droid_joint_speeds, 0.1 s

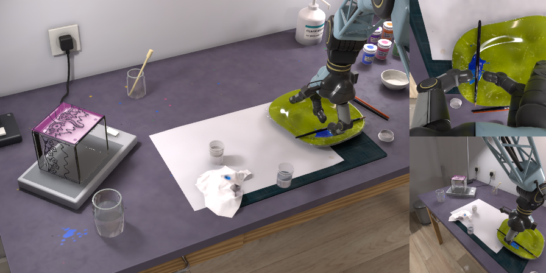R joints 22 70 -6 66 7 45 -28, 818 -354 39, 0 0 -100, 100 -1 0, 19, tips 0 -22 158, 30 122 160, 0 20 160, -30 125 157. Torso joints 598. Camera -116 493 1000, 68 -35 -64, -44 -90 3

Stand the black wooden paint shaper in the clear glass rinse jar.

[0.01, 0.06, 0.00, -0.06, 0.00, 0.00, 0.00, 0.87, 0.000, 0.000, 0.000, 0.000, 0.000, 0.000, 0.000, 0.000, 0.000, 0.000, 0.000, 0.000, 0.000]
